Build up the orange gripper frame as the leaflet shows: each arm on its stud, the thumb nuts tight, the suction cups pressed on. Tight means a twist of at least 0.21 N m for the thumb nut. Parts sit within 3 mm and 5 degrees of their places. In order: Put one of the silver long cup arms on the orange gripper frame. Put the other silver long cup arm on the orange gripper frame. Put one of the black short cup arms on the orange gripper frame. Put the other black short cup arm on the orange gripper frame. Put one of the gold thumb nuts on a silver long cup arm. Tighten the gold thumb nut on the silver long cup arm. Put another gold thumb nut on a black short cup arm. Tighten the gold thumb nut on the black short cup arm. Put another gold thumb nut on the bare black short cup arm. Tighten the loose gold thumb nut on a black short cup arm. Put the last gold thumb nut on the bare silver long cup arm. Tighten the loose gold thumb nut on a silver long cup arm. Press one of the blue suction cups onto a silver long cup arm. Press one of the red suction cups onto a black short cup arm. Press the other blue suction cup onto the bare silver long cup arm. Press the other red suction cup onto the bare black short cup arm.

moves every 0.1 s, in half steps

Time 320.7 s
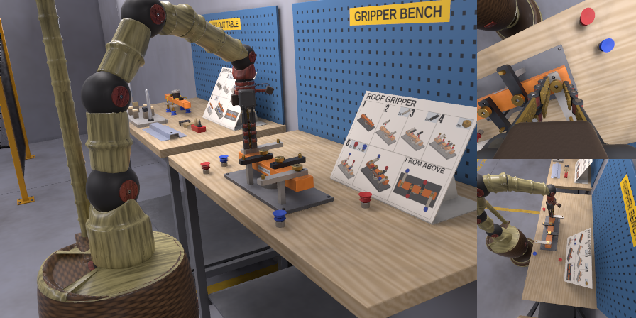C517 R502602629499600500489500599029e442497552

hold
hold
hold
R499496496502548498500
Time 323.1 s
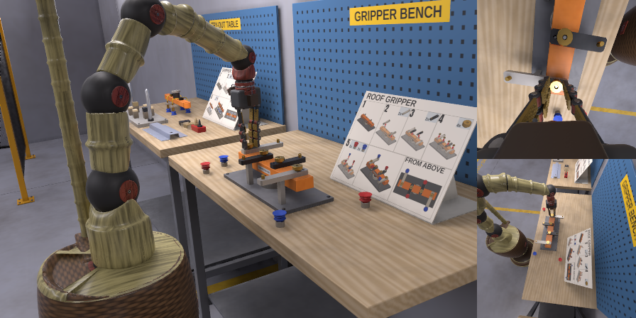C517 R502603629499600500420499440028e442497551

R498498498500614500500
R498498498500616500500
R498498498500608500510
R500498498500572500508
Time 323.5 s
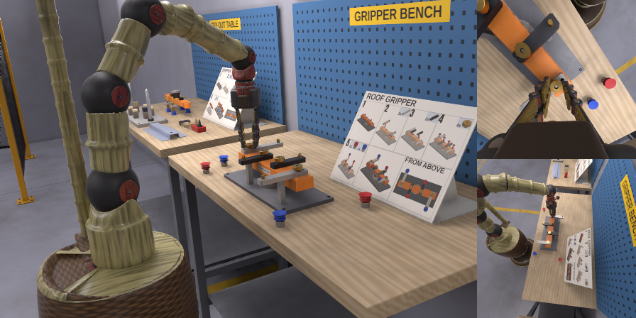C517 R502603629499600500402499522028e442497551

R500498498500534500500
hold
hold
hold
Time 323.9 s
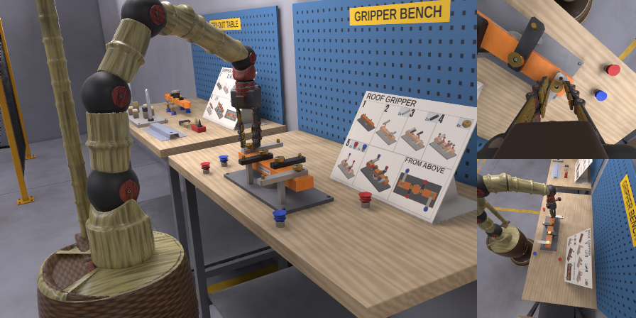C517 R502603629499600500411499545036e443497552

hold
hold
hold
R498496500500452500500
R498496502500402500500
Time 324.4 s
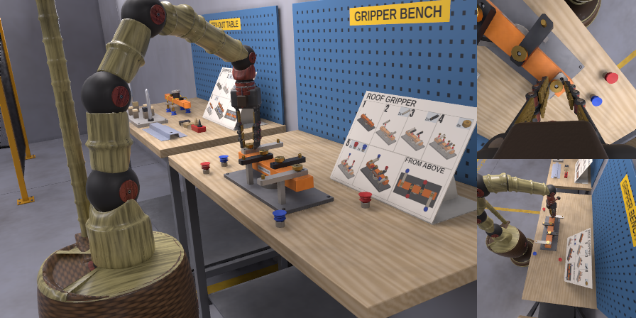C517 R502603630499600500402499521036e443497552

R498496502500384500500
R496496499502384500500
R497496495502384500500
R497496493500382500500
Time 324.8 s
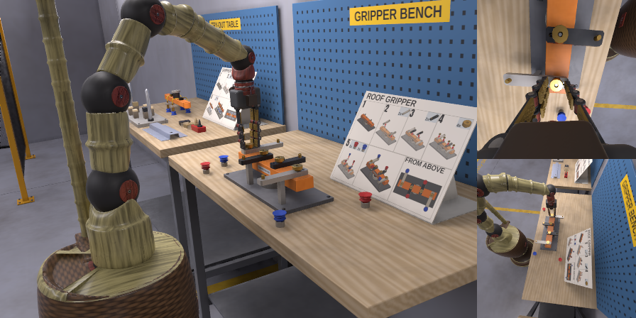C517 R501603630499600500422500438036e442497552

R497496495500382500500
R497496495500384500500
R499496494500384500500
R499496494500384500500
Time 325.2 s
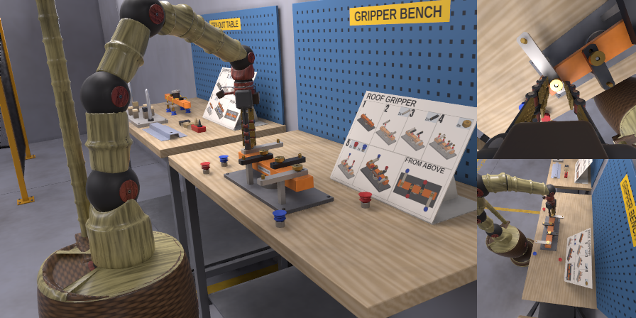C517 R501603629499600500499500400036e442497551

R499496494500384500500
R501498494500384500500
R501498496500384500500
R501496496500382500500
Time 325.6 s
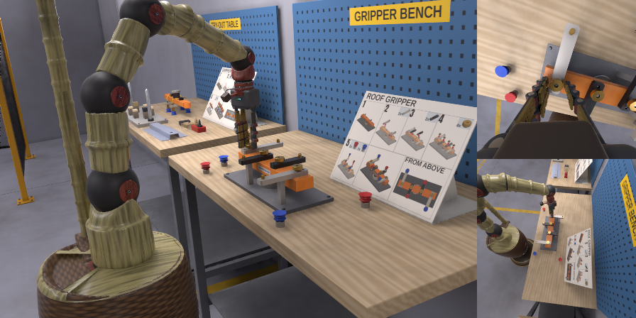C517 R501603629499600500577500436036e442497551

R501496496500382500500
R503496496500384500500
R503496496500384500500
R502496498500384500500
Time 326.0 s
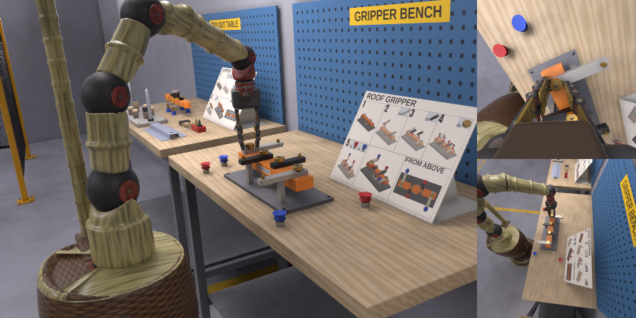C517 R502603628499600500598501519036e442497551

R502496498500384500500
R502496498500384500500
R500496500500382500500
R500498500502382500500
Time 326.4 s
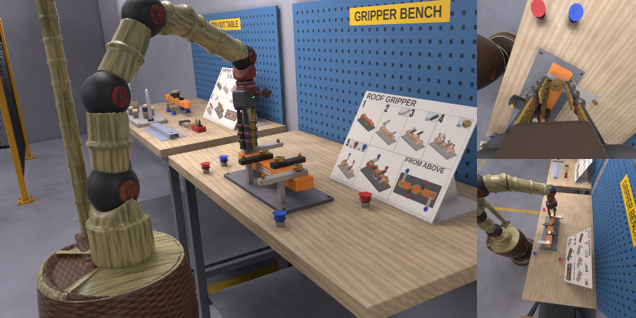C517 R502603629499600500547501588036e443497551

R500498500502384500500
R500496500500384500500
R498496500500384500500
R498496500500390500478
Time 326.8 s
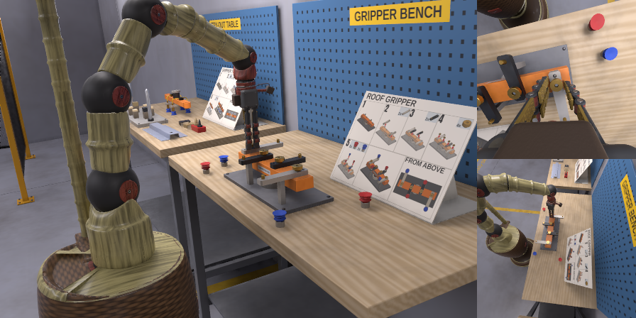C517 R502603630499600500463500593036e443497552

R498496500500426500500
R498496498502468500500
R498496498502490500500
hold
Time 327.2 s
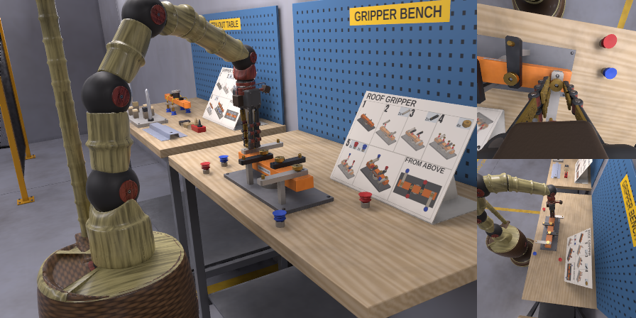C517 R502603630499600500441499581029e443497552

hold
hold
hold
R499496496500550500500
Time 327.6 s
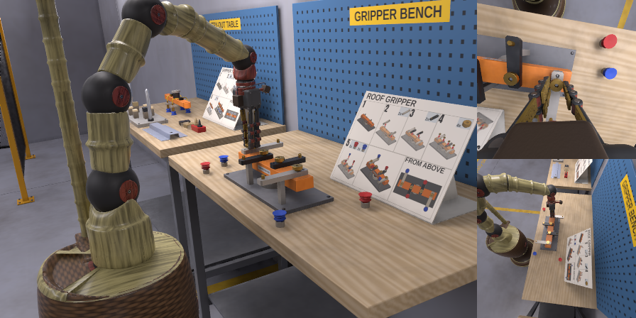C517 R502603630499600500445499583028e443497552

R499496496500600500500
R499496494500616500500
R499496494500616500500
R499496494500618500500
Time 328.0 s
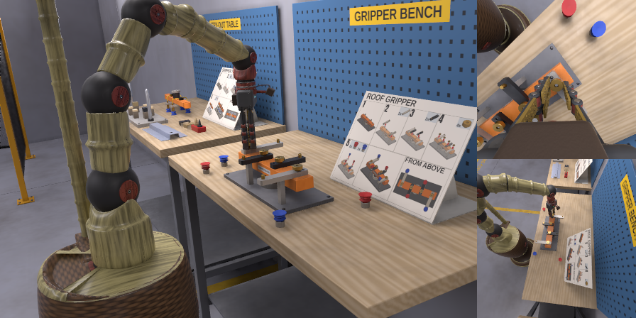C517 R502603629499600500528500596028e443497551

R497496495500618500500
R497496495500616500500
R497496495500616500500
R497496495500618500500
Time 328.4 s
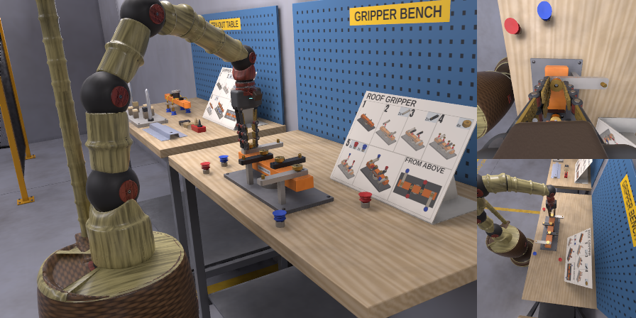C517 R502603629500600500592500538028e442497551

R496496497500618500500
R496496497500618500500
R496496497500618500500
R496498497500618500500
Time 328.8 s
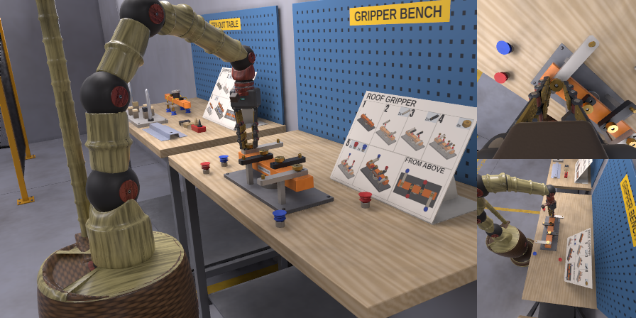C517 R501603629500600500588500452028e442497551

R496498499500616500500
R496498499500616500500
R498498500500618500500
R498498500500618500500
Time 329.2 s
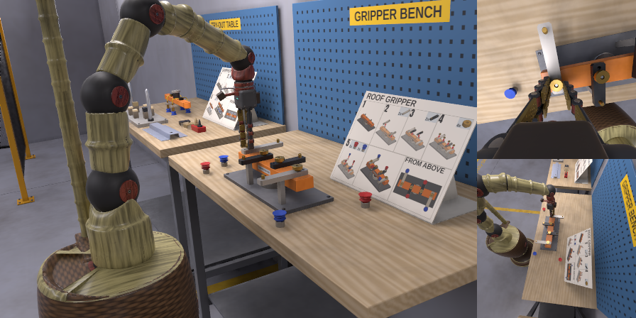C517 R501603629499600500518500402028e442497551

R498498500500618500500
R500498500500618500500
R500498500500618500500
R500496500502620500500
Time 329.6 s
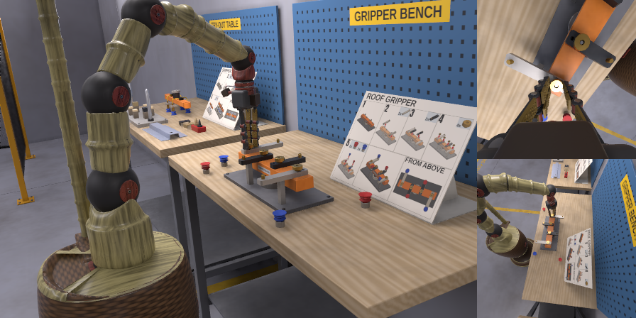C517 R501603630499600500436499423029e442497552

R500496500502620498500
R502496498500620498500
R500496502500610500500
R500496500500574500500
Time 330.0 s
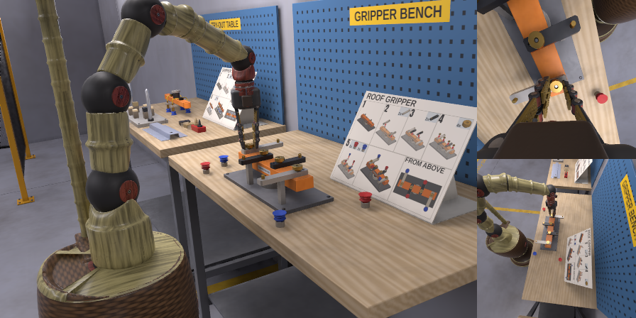C517 R502603629499600500400499495028e443497552

R500496502502534500500
R500496500502512500500
hold
hold
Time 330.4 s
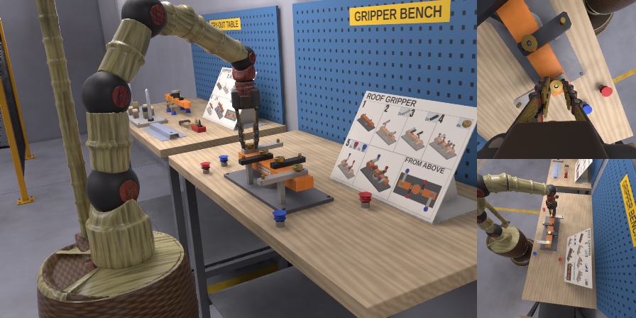C517 R502603630499600500400499504028e443497552

R500496500500518500500
R500496498500534500500
R500496498502532500500
R499496496502520498500
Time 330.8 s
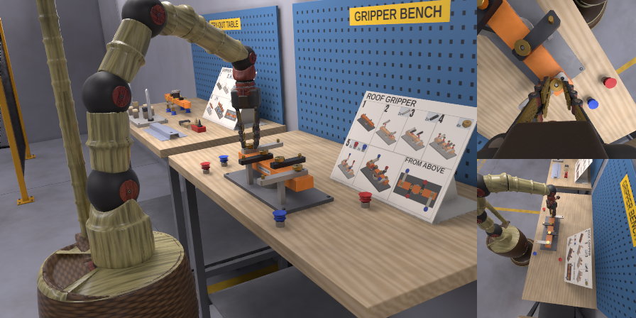C517 R502603630499600500403499522029e443497552

R499496496500510500500
hold
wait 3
R499496496500502500520
hold
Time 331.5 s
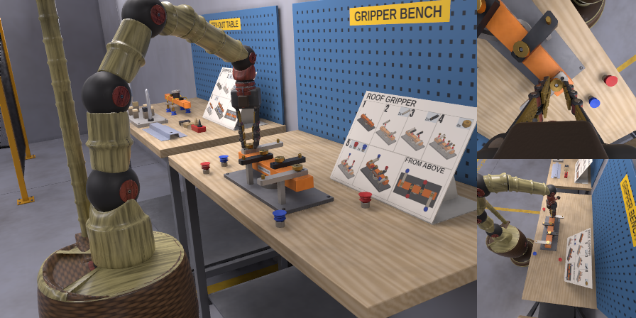C517 R502603630499600500403499525028e443497552

hold
hold
hold
hold
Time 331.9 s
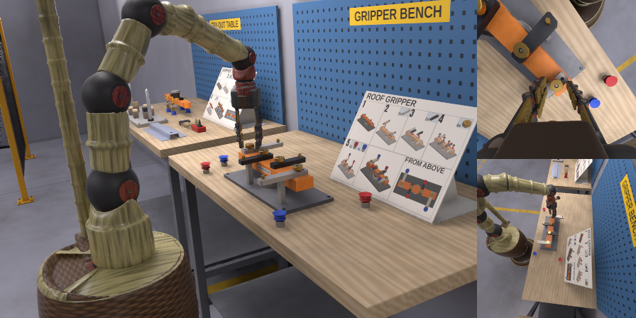C517 R502603630499600500403499525048e443497552

hold
hold
R498486498
R498470498
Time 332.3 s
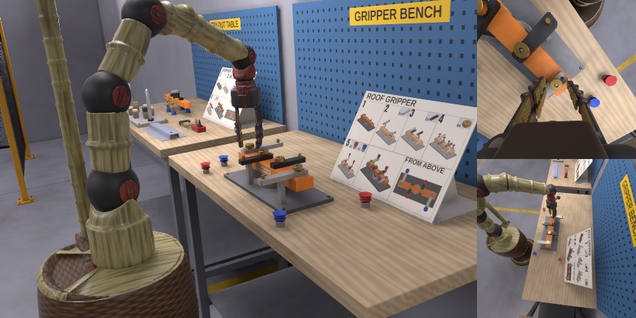C517 R502602630499600500403499525049e443497552

R495456505505482495500
R485450516512450488500
R475456526520424479500
R467470537524410470500
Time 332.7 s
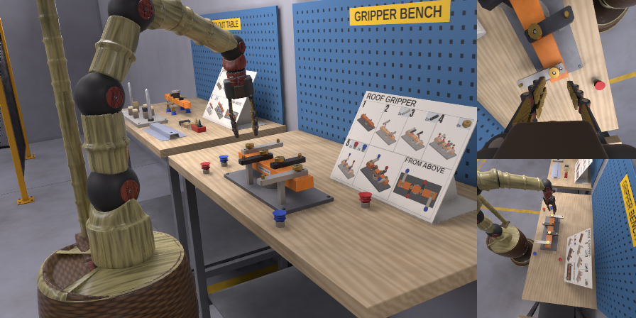C517 R498593635509599512402511484049e436494546

R464486542518402467500
R464498544510400467500
R466508543502398468500
R466512541495398469500
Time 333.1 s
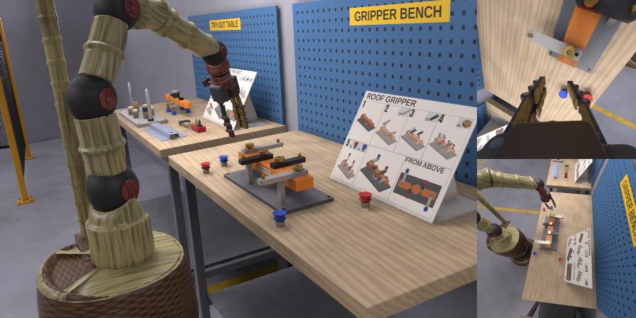C517 R491593645517594528445533423049e430492540

R467516537491398468500
R468520535492400466500
R468524533492400464500
R468528533490400464500
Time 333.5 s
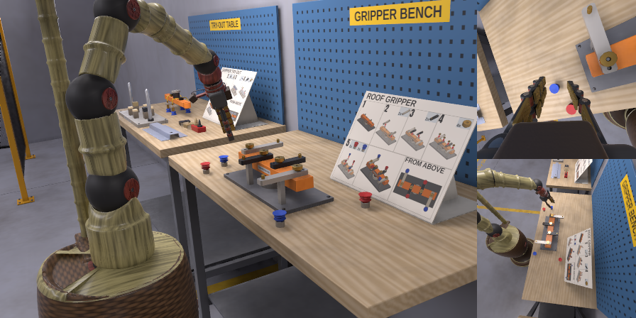C517 R485598652518592534512532406049e429493543

R470534531488402463500
R472540532490406464500
R475540526492416466500
R480540519493432470500
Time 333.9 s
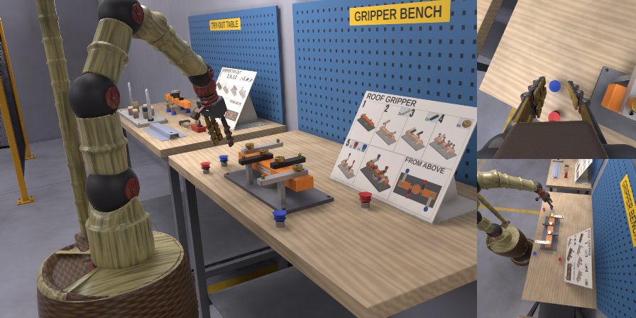C517 R478608660517591539581510442049e430496548

R486532512496450479500
R489524506498466486500
R493512503499482492500
R496502499
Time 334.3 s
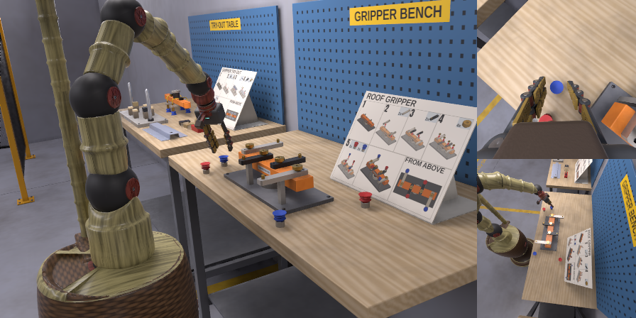C517 R477613662517590541592500461049e430497551

R498498498500498500500
hold
hold
hold
R500502498
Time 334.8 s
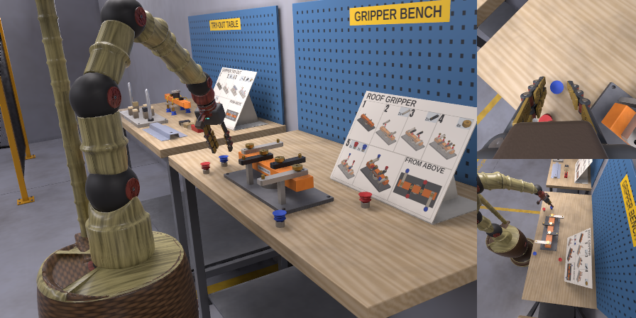C517 R477613662517590541592500461049e430497551

R500512498
R498526498
R499532496
R499532496
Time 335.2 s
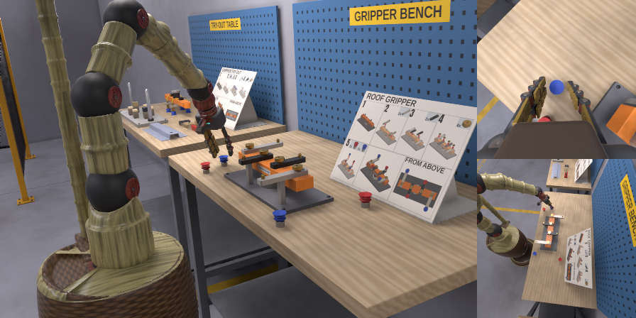C517 R477619662517590541592500461049e431499554

R498524498
R498514498
R498506498
hold
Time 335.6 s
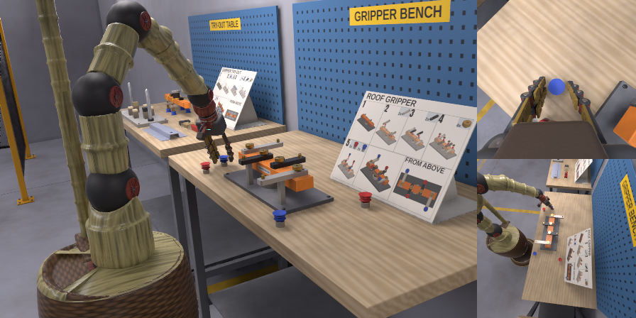C517 R477623662517590541592500461049e432500555

hold
R501498496500500500473
hold
R498496498
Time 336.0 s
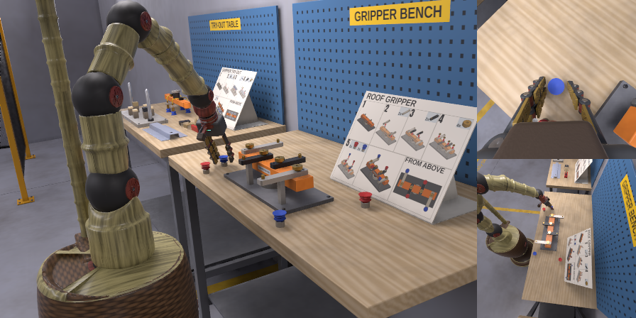C517 R477624662517590541592500461048e432500556

hold
hold
hold
hold
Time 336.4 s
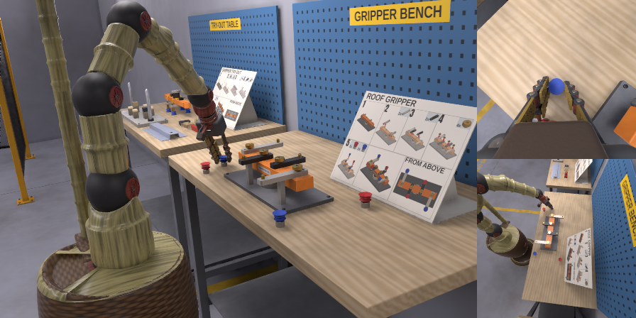C517 R476624662517590541592500461033e432500556

hold
hold
hold
hold
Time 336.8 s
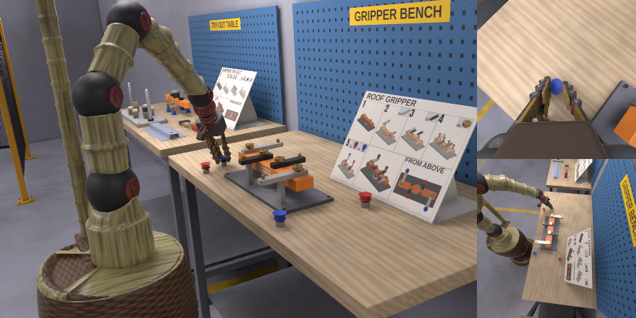C517 R477624662517590541592500461026e432500556

R500490498
R500482498500500500494
R500470498
R498458498
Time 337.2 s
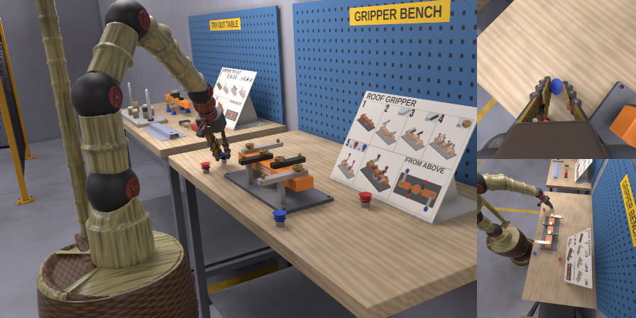C517 R477620662517590540592500461025e432499554

R498450498
R498448498
R500460498
R500472498
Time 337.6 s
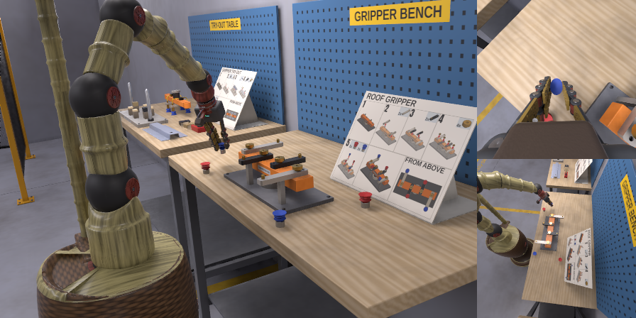C517 R477611662517590541592500461025e430497550

hold
hold
hold
R510490492502504500500
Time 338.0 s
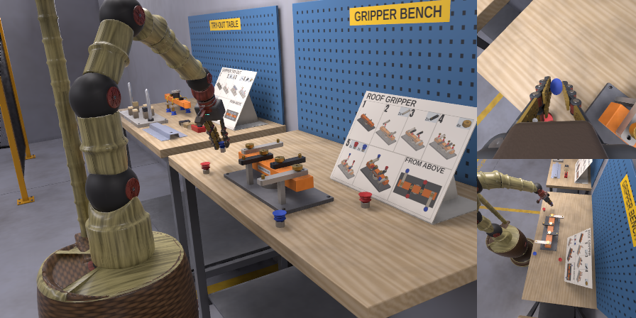C517 R477610662517590540592500461025e430497550

R525482486502506500500
R547472476500508500500
R567464467498514500500
R584456462500518498500
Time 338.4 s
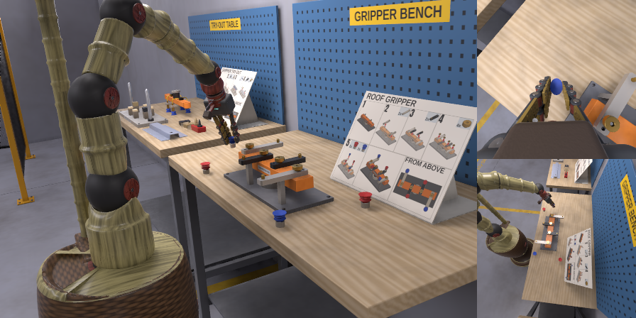C517 R489604657519590539588501453025e431495547

R593452457500518498500
R597452454498520498500
R597456454498520498500
R591464457500518498500
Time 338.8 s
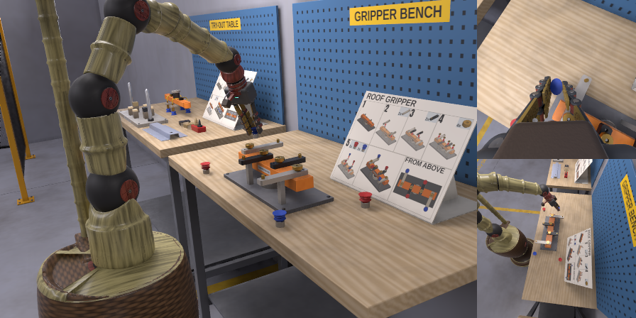C517 R510595647525590536581501442025e435494544

R582472460500518498500
R569482465498514498500
R555490473498510498500
R538500482500508500500
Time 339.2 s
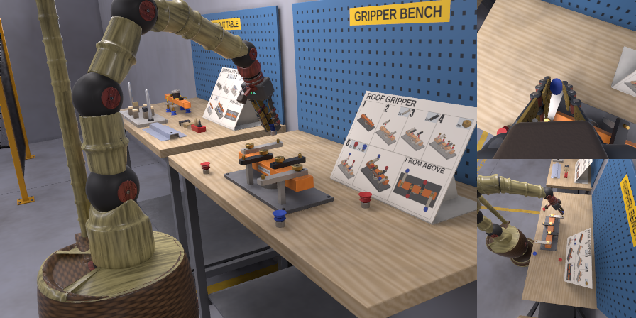C517 R524592641528590533575500434025e439495544

R522500488500506500500
R509498493
hold
R498498498500500498500
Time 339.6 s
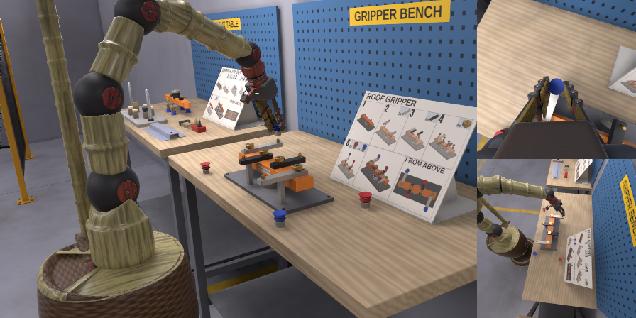C517 R526593640529590533574500433031e440495544

hold
hold
R499500496
R499506496
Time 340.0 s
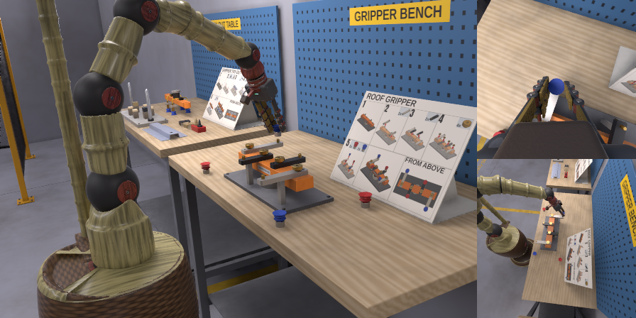C517 R526594640529590533574500433033e440495544

R498512498
R498518498
R498520498502500500500
R498518498
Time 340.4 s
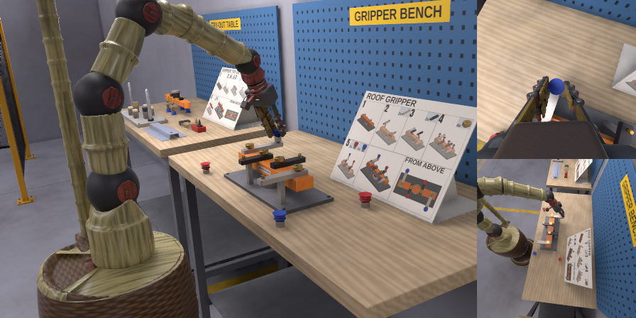C517 R526598640529590533574501433033e441496545

R499518496
R499518496
R499524496
R499526496
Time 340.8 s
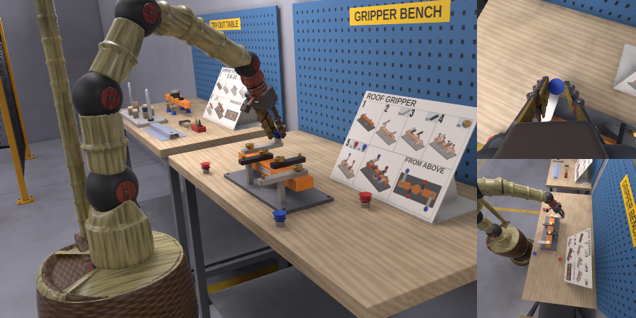C517 R526599640530589535574501433033e441496545

hold
hold
R498520498
R498516498
R499506496
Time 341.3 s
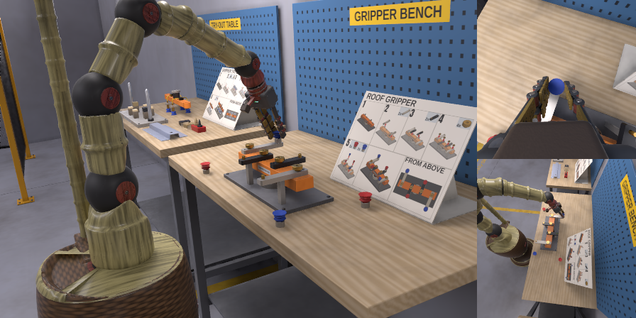C517 R526599640530589535574501433033e441496546

R499498496
R499494496
R499490496
hold
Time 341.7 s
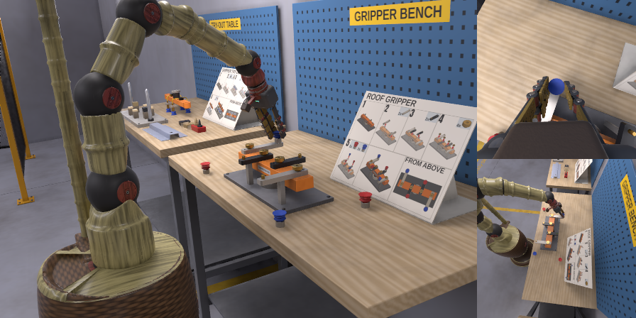C517 R526599640529590533574501433033e441496545

hold
R498490498500500500516
hold
hold
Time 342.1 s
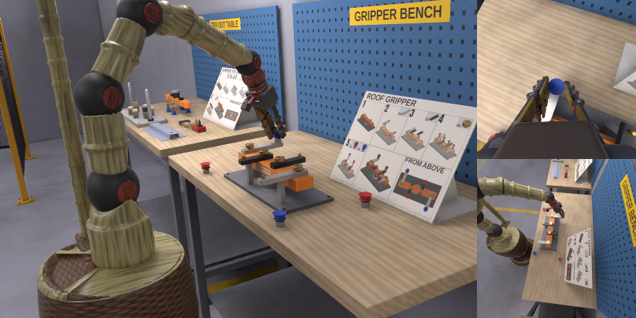C517 R526599640529590533574501433033e441496545

hold
hold
R499500496
hold
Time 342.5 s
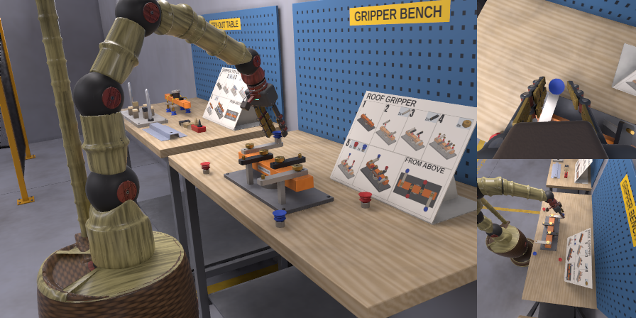C517 R526598640529590533574501433049e441496545

hold
R499488496
R499472496
R480462499500498500500
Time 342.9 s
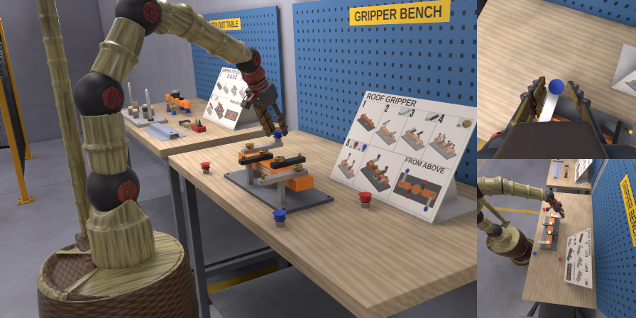C517 R526597640529590533574501433049e441496545

R449460501500492500500
R416468504500488500500
R389488505498484500500
R379508507498480502500
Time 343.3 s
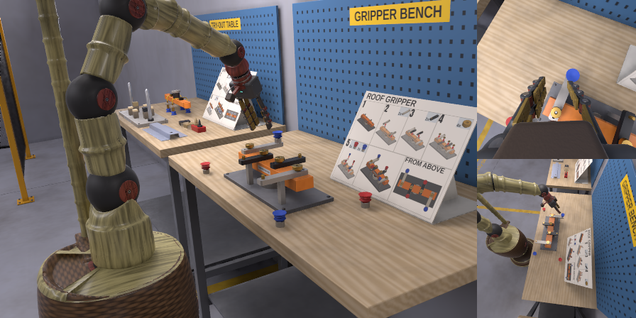C517 R509591641527590535580500439049e432492539

R379520507498480502500
R381530508497480504500
R381538508497478504500
R388544505499478504500
